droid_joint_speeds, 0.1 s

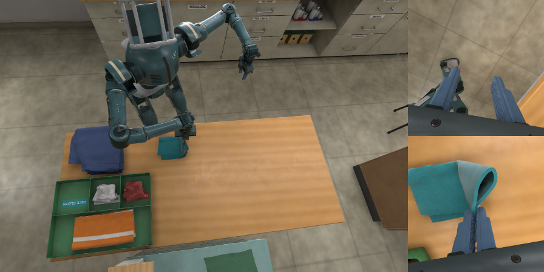R joints 96 32 -103 108 -87 81 109, 412 -101 151, -1 -2 -100, 56 83 -2, 4. L joints 97 100 -97 121 -91 90 -88, 307 448 175, 1 0 -100, 94 -34 1, 44. Torso joints 412. Base. Camera 782 -398 1323, -24 30 -92, 64 76 8

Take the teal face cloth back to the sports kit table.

[-0.13, -0.31, -0.04, -0.33, -0.05, -0.02, 0.02, 1.00, 0.00, 0.00, 0.00, 0.00, 0.00, 0.00, 0.00, 0.60, 0.000, 0.000, 0.000, 0.00]
